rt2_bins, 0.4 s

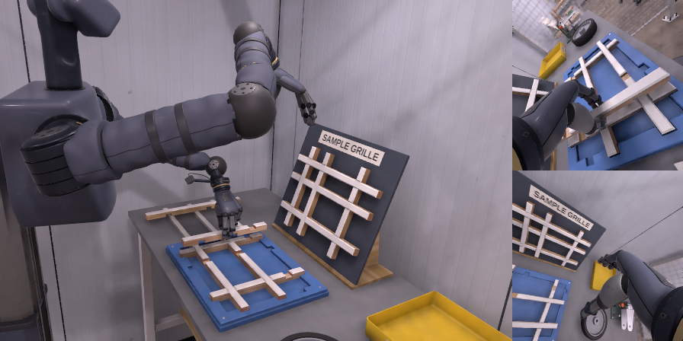R 554 11 492, 0 0 -100, 100 0 0, 96, tips 15 -12 123, 21 106 124, 4 106 125, -13 107 122, -28 104 102. L 446 250 65, 0 -1 -100, -24 97 -1, 17, tips 15 -30 124, 24 -62 126, 6 -62 126, -10 -43 56, -22 -41 51. Camera 209 -969 712, 25 91 -33, 97 -26 3

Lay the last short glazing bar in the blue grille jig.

0 128 128 128 128 128 128 0 128 128 128 128 128 128 128 128 128 128 128 128 128 128 128 134 81 119 128 128 128 249 128 128 128 128 128 128 128 128 128 128 128 128 128 128 128
